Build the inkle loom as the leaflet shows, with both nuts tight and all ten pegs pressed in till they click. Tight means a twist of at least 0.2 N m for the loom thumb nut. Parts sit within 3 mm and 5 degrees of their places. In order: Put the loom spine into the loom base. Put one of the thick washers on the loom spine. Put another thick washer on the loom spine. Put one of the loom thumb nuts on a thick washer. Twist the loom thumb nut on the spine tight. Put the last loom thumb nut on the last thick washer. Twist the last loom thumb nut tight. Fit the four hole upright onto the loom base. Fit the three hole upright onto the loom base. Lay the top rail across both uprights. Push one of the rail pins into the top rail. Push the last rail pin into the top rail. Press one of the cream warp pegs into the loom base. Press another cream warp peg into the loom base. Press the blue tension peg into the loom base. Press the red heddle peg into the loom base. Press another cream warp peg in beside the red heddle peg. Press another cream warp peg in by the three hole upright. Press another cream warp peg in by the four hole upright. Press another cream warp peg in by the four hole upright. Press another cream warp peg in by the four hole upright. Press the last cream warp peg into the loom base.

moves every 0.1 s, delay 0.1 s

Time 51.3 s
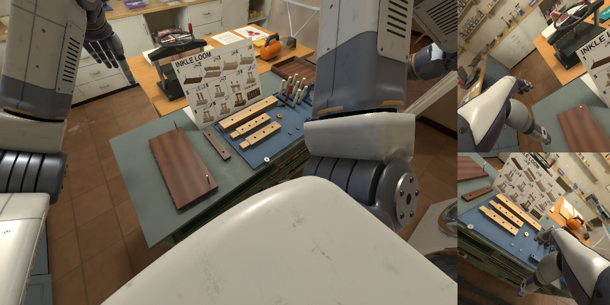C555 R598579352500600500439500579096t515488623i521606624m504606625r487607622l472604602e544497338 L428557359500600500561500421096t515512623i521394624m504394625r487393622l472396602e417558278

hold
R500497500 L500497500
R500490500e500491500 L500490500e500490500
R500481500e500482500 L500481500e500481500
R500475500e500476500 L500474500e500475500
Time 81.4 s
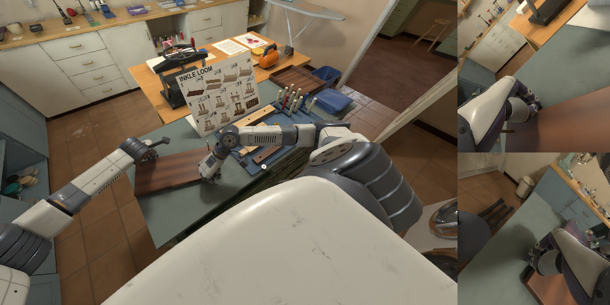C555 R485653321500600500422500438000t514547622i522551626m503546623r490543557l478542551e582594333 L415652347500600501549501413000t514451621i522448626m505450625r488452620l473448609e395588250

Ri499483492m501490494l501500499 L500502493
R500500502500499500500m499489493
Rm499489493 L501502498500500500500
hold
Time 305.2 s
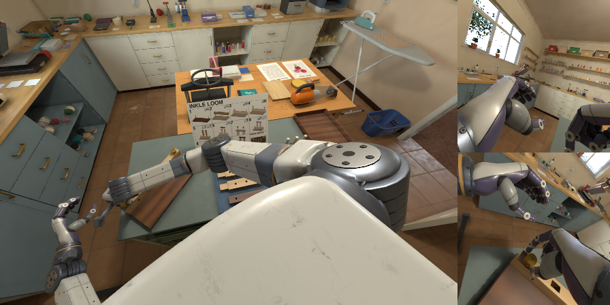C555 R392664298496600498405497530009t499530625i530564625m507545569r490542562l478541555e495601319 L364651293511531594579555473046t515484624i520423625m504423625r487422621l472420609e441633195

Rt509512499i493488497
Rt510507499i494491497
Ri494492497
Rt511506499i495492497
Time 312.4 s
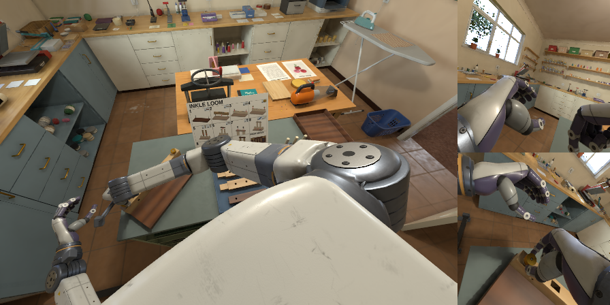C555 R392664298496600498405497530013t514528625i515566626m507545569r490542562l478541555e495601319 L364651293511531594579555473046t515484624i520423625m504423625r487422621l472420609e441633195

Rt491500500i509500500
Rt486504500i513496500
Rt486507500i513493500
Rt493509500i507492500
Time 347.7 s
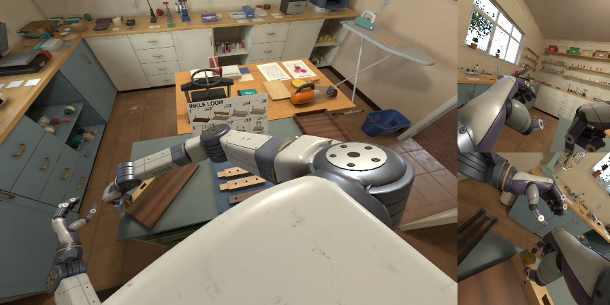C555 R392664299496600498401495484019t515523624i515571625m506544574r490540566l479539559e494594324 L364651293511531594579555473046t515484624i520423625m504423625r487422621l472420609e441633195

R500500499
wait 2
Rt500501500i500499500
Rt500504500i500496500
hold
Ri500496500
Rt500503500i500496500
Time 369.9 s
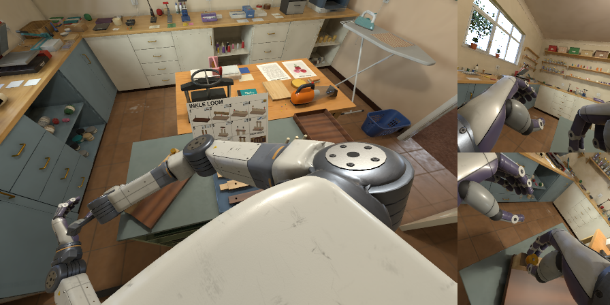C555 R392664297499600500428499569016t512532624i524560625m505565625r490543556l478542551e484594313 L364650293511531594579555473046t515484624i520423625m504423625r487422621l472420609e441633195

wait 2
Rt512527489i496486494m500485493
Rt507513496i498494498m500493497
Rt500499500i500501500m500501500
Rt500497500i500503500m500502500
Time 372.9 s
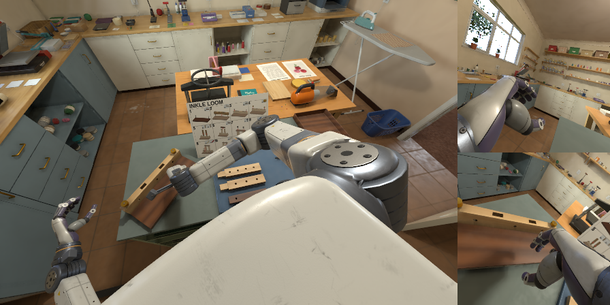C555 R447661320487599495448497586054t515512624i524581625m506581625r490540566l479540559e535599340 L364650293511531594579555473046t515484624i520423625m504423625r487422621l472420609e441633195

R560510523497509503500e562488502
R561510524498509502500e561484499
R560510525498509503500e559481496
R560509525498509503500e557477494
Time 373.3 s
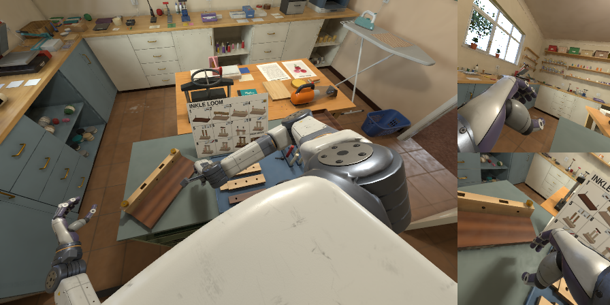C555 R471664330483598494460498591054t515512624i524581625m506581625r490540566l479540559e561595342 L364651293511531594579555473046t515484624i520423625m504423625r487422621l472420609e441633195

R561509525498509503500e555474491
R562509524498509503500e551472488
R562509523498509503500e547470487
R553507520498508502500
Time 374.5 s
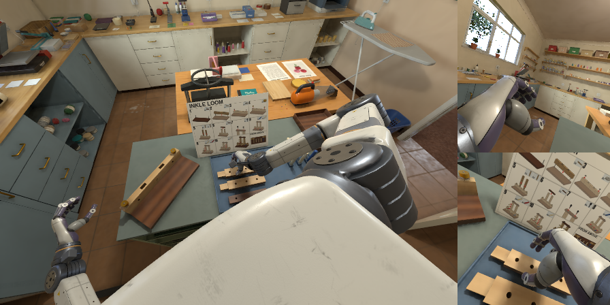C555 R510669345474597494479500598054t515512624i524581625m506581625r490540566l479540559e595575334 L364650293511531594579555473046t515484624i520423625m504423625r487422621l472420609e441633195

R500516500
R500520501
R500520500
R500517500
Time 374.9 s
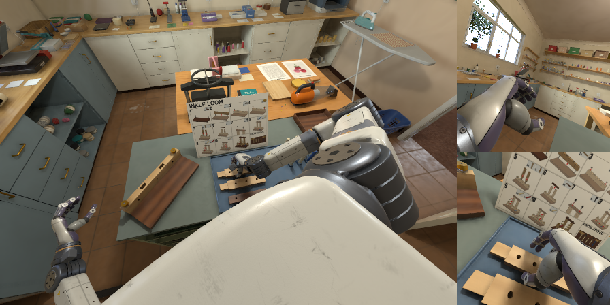C555 R510676345474597494479500598054t515512624i524581625m506581625r490540566l479540559e593579334 L364650293511531594579555473046t515484624i520423625m504423625r487422621l472420609e441633195

R500513500
R501509501
R500505501
R500502500
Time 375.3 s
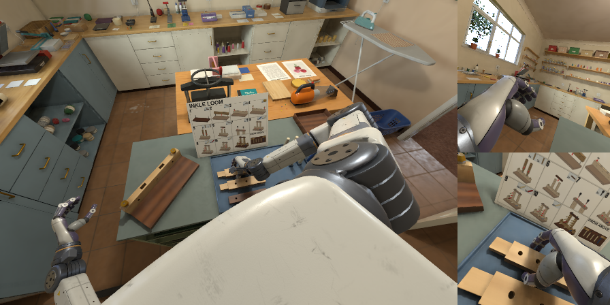C555 R510681346475597494479500598054t515512624i524581625m506581625r490540566l479540559e591582334 L364650293511531594579555473046t515484624i520423625m504423625r487422621l472420609e441633195

hold
Rm501500500
hold
Rt500505500i500495500m500496500
hold
Rt500505500i500495500m500495500
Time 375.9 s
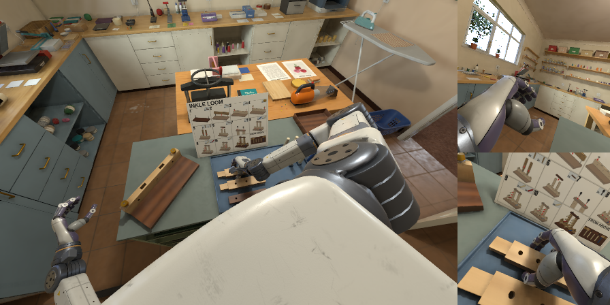C555 R510681345474597494479500598050t515514624i524579625m506580625r490540566l479540559e591583334 L364650293511531594579555473046t515484624i520423625m504423625r487422621l472420609e441633195

Rt500504500i500495500m500496500
Rt500504500m500496500
Ri500496500m500496500
Rt501500500i500500501m500500501
Rt501511498i499495499m500495499r500500499l500500499
Rt502523495i499489498m500490497r500500497l500500497
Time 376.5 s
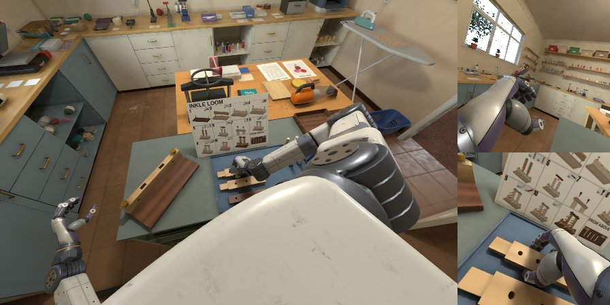C555 R510681345474597494479500598042t515518624i524575626m506575625r490540566l479540559e591582334 L364650293511531594579555473046t515484624i520423625m504423625r487422621l472420609e441633195

Rt503531491i498484496m499486495
Rr500500497
R500499500t503531491i498483496m499484495r500500497l501501498
R500495500i499483496l501501498
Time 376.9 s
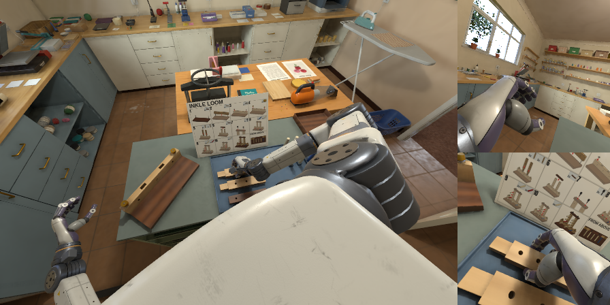C555 R510681345474597494479500598038t515521624i523574625m506574625r490540562l479540556e591583334 L364650293511531594579555473046t515484624i520423625m504423625r487422621l472420609e441633195

R499490501r500500497l500501498
R498483501501500500500m500485495r500500497l500500498
R494479500503497499500e501490504
R483477498511490498500r500501498l500501498
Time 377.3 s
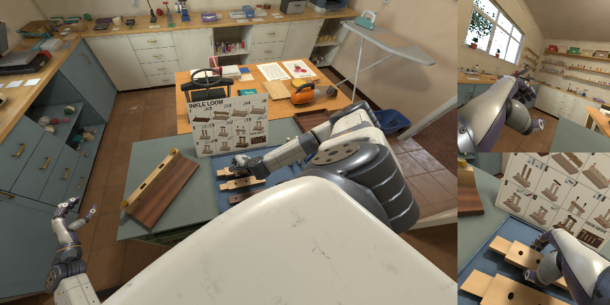C555 R510676345474597495479499598038t515520624i524573625m506573625r490540559l479541554e592581334 L364650293511531594579555473046t515484624i520423625m504423625r487422621l472420609e440633195

R470479497518483497500
R461481495523478496500
R458483496525476496500r499501499l500500499
R458483496527475496500
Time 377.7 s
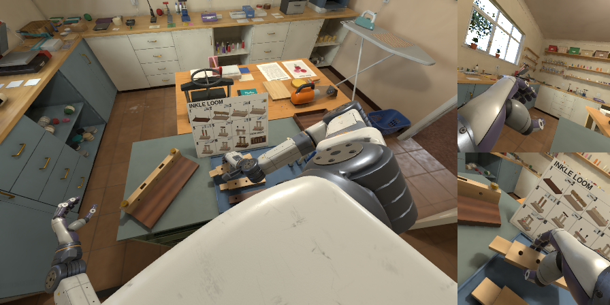C555 R498668345478597514456477587038t515520624i524573625m506573625r490541558l478542552e589582336 L364650293511531594579555473046t515484624i520423625m504423625r487422621l472420609e441633195

R459484496527475496500e478513506
R459484496527475496500r500501499e477509508
R457483496526475497500
R458484496526474496500
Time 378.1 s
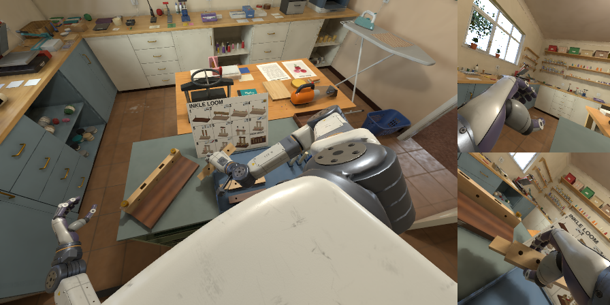C555 R481662344473588540429454553038t515520624i524573625m506573625r490542557l478541551e580588338 L364650293511531594579555473046t515484624i520423625m504423625r487422621l472420609e440633195

R458484496526474496500
R458484497527475496500
R458483497526475497500e475498511
R459484498526475496500e475494512
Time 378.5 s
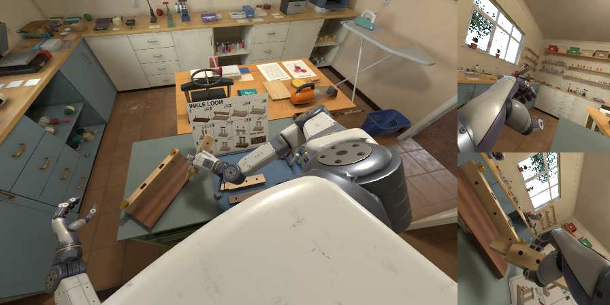C555 R463655343460571558415447506038t515520624i524573625m506573625r490542556l478541551e571590341 L364650293511531594579555473046t515484624i520423625m504423625r487422621l472420609e441633195

R460484500526475496500e476491512
R459484499526474496500e475490512
R460484499526475496500e475489512
R461483500526475496500e473487511
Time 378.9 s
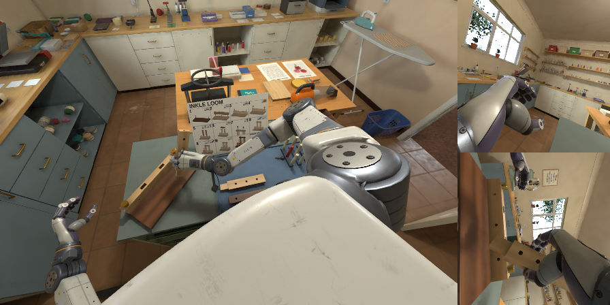C555 R446647343441551563419459458038t515520624i524573625m506573625r490542556l478541551e561587346 L364650293511531594579555473046t515484624i520423625m504423625r487422621l472420609e441633195

R462484500526475496500t501531490i498484496r500501499e472484511
R461484501526475496500e468481511
R461486501525476496500e463478511
R467492503519481497500
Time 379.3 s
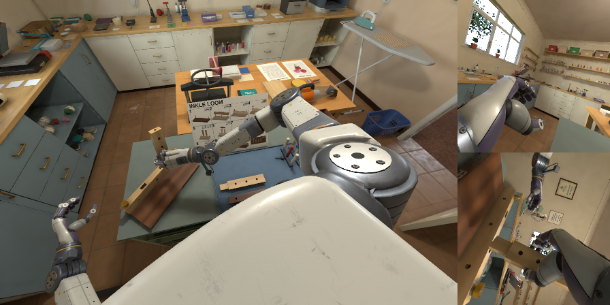C555 R429641343423532555439485422038t515520624i524573625m506573625r490543556l478541551e549582350 L364651293511531594579555473046t515484624i520423625m504423625r487422621l472420609e440633195

R476502504512487498500
R485509504506494499500
R492510503502498500500
R497507502
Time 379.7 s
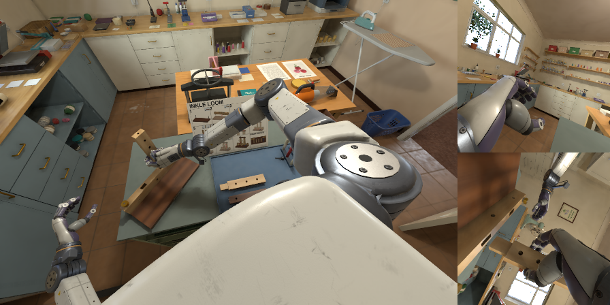C555 R420641344415526547452500412038t515520624i524573625m506573625r490543556l478541551e537576352 L364651293511531594579555473046t515484624i520423625m504423625r487422621l472420609e441633195

hold
R500500500
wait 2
R500502499
R499504500500500501500
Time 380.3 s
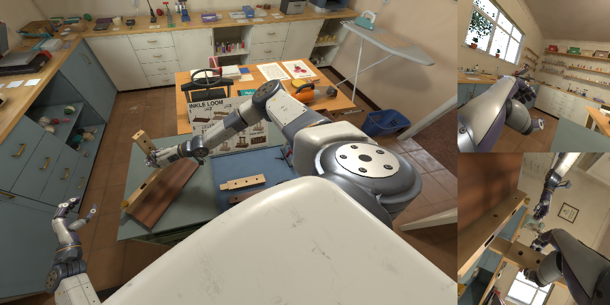C555 R419643344415526546452499412038t515520624i524573625m506573625r490543556l478541551e535576352 L364651293511531594579555473046t515484624i520423625m504423625r487422621l472420609e441633195

R499505500
R499504499501500501500
hold
hold
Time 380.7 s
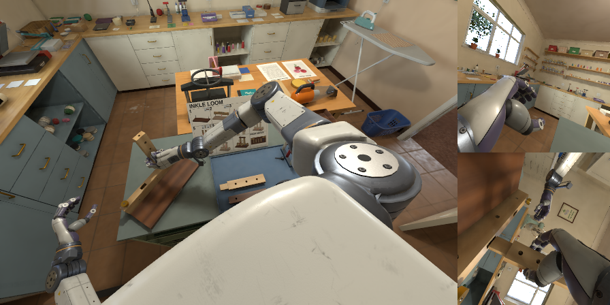C555 R419644344415525546452499412038t515520624i524573625m506573625r490543556l478541551e534578351 L364651293511531594579555473046t515484624i520423625m504423625r487422621l472420609e441633195

hold
R500500501
R500500501500501501500
R500501501
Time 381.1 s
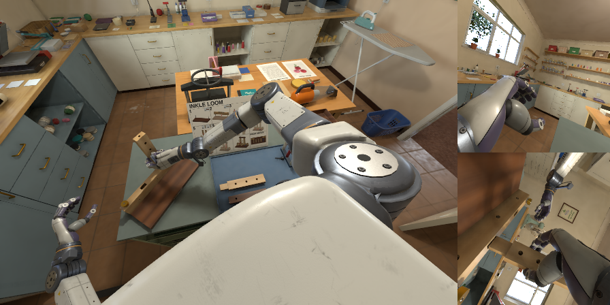C555 R419645344415525547452499412038t515520624i524573625m506573625r490543556l478541551e534578351 L364651293511531594579555473046t515484624i520423625m504423625r487422621l472420609e441633195

R501502500
R501503500
R501504500
R500505500
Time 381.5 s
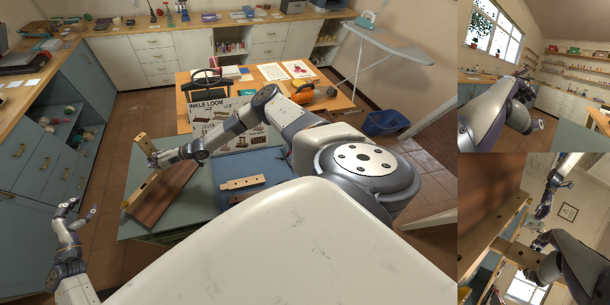C555 R419646344415524547451499413038t515520624i523573625m506573625r490543555l478541551e534579351 L364651293511531594579555473046t515484624i520423625m504423625r487422621l472420609e441633195

R500505501
R500506501
R500506501
R500507500
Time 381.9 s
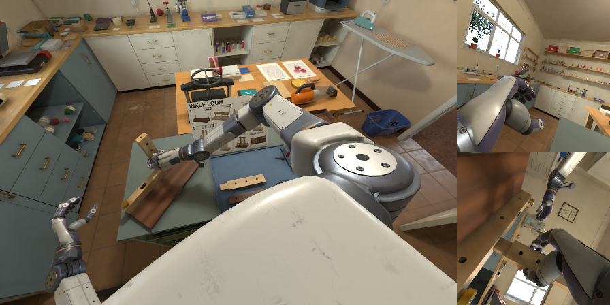C555 R419648345415524547451499413038t515520624i523573625m506573625r490543555l478541551e533580350 L364651293511531594579555473046t515484624i520423625m504423625r487422621l472420609e441633195

R500506500
R500506501
R500506501
R500506500
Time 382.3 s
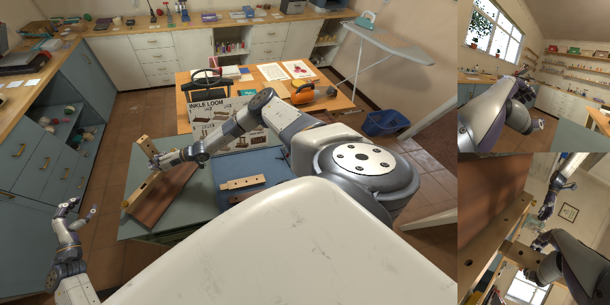C555 R419650345415524547451499413038t515520624i523573625m506573625r490543556l478541551e532581349 L364651293511531594579555473046t515484624i520423625m504423625r487422621l472420609e441633195

R500506500
R500506500
R501507500
R501507500
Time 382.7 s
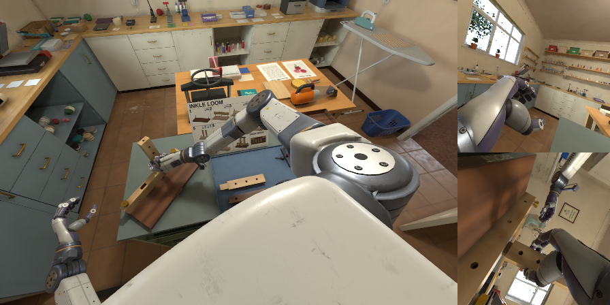C555 R419653345415524547451499413038t515520624i523573625m506573625r490543555l478541551e531583349 L364651293511531594579555473046t515484624i520423625m504423625r487422621l472420609e441633196

R500506501
R500506501
hold
hold
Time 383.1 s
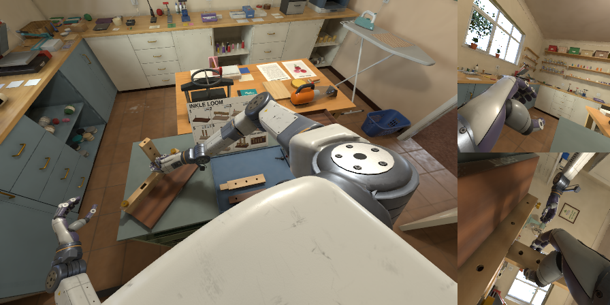C555 R419655345415523547451499413038t514520624i523573625m506573625r490543555l478541551e530584348 L364651293511531594579555473046t515484624i520423625m504423625r487422621l472420609e441633196

hold
R500502501t502526493i499486497m500487496
Rt501511498i500494499m500494499
Rt500499500i500501500m500501500
Rt500497500i500503500m500503500
Rt500496500i500505500m500504500
R500501501t501488500i500511500m500511500r500498504l500499501
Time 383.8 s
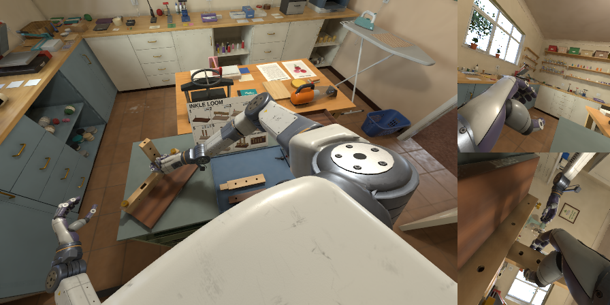C555 R419655345415524547451499413042t514518624i523575625m506576625r490543555l478541551e530584348 L364651293511531594579555473046t515484624i520423625m504423625r487422621l472420609e440633196

Rt501490500i500510500m500511500l501498505
Rt501494500i500505500m500506500r500498507
Rr500499505l500499503
Rm500498500r500500504l500500502
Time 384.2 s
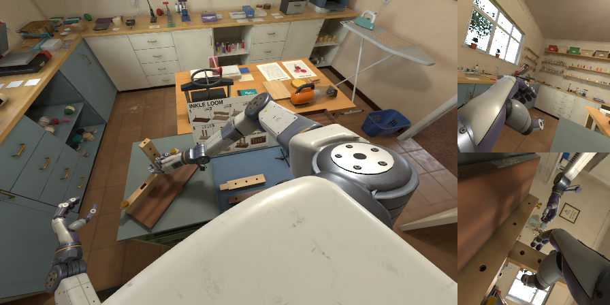C555 R419656345415524547451499413062t515508624i523586625m506586625r490541560l479539555e530585348 L364651293511531594579555473046t515484624i520423625m504423625r487422621l472420609e441633195

Rr500500502l500500502
R504499498r500500502
R509497495r500500502l500500502
R516495491499500500500l500500502
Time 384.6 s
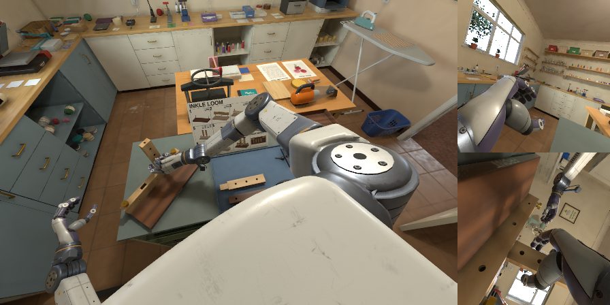C555 R420656344415524547451499413061t515509624i523585625m506585625r490541564l479539558e530584348 L364651293511531594579555473046t515484624i520423625m504423625r487422621l472420609e441633195

R522494488498501501500r500500501
R529496487493507501500
R534500488486513502500
R538503490479519503500
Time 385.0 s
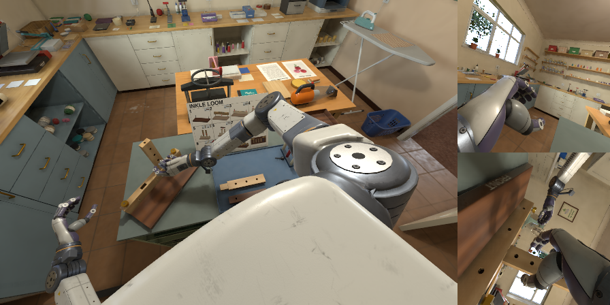C555 R426654341416524548450497414061t515509624i523585625m506585625r490541566l478539559e540585349 L364651293511531594579555473046t515484624i520423625m504423625r487422621l472420609e441633195

R539505492475523505500
R539507492474525505500e535517486
R540508491474525504500
R540507493474525504500
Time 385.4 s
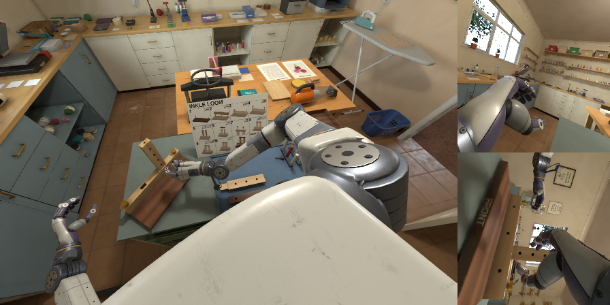C555 R444656337432540561427468440061t515509624i523585625m506585625r490540566l478539559e556592344 L364650293511531594579555473046t515484624i520423625m504423625r487422621l472420609e440633195

R541507494473525504500
R541507495473525504500
R540506494474524504500e523503489
R539506494474525504500e522501490
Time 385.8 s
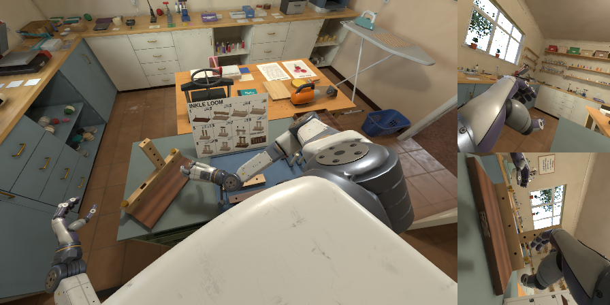C555 R461660335451561563415449484061t515509624i523585625m506585625r490540566l478539559e569596338 L364650293511531594579555473046t515484624i520423625m504423625r487422621l472420609e440633195

R539506496474525504500e521499490
R539506497474525504500e522497490
R539506497474524504500e522494492
R540507497474525504500e522492493
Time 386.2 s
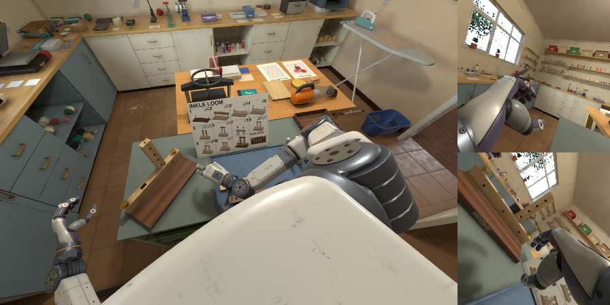C555 R478663333467580550421448532061t515509624i523585625m506585625r490540566l478539559e578595334 L364651293511531594579555473046t515484624i520423625m504423625r487422621l472420609e441633195

R541507498474525504500
R541507498474525504500
R542507497473524504500
R543507497473524503500
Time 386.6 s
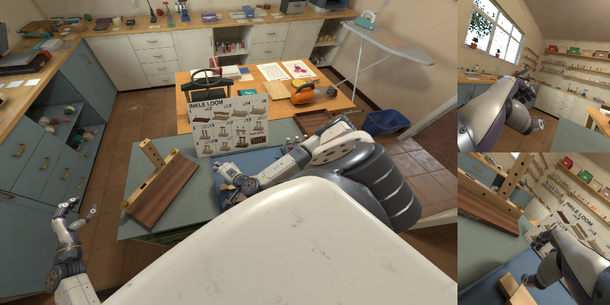C555 R495666331476593527442464573061t515509624i523585625m506584625r490540566l478539559e587591332 L364651293511531594579555473046t515484624i520423625m504423625r487422621l472420609e441633195

R543508497474524503500
R536507497478521503500
R527505498483516502500
R515503499490509501500
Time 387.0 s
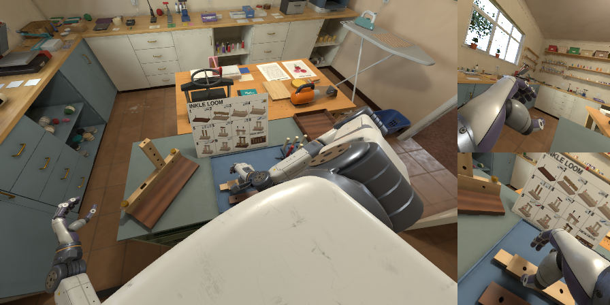C555 R511669329476597501471492595061t515509624i523585625m506584625r490540566l478539559e596582330 L364650293511531594579555473046t515484624i520423625m504423625r487422621l472420609e440633195

R506501500
hold
R500500500500500500500
hold
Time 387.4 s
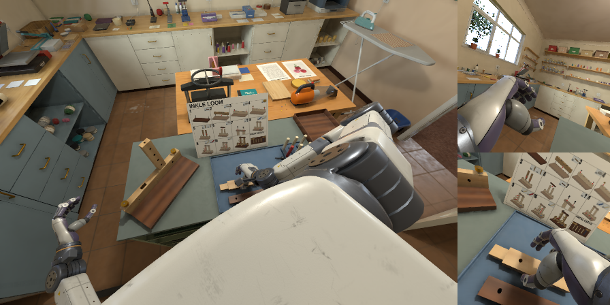C555 R515670328475597494479500598061t515509624i523585625m506584625r490540566l478539559e599579329 L364651293511531594579555473046t515484624i520423625m504423625r487422621l472420609e441633195

hold
R499505500t500503500i500499500m500499500
R498510500500499500500t500510500i500496500m500495499r500500499l501500499
R497516500t500505500i500498500m500498500r500499500l501500500
R497519500500499500500t501512499i500494500m500494499r500500498l500500498e491511502
R498519500t500497500i500499500m500500501r500500501l500500501
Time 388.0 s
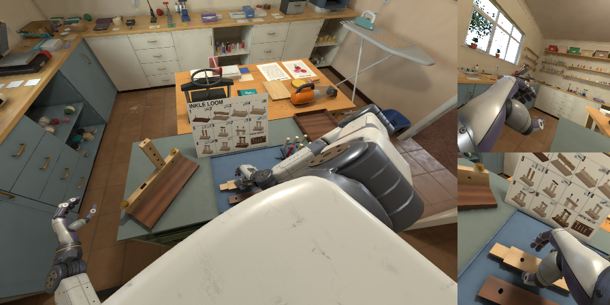C555 R515673328475597494479500598051t515515624i523582625m506581625r490540565l479539559e598581329 L364651293511531594579555473046t515484624i520423625m504423625r487422621l472420609e441633195

R499517500
R500513500
R500509501m500501500
hold
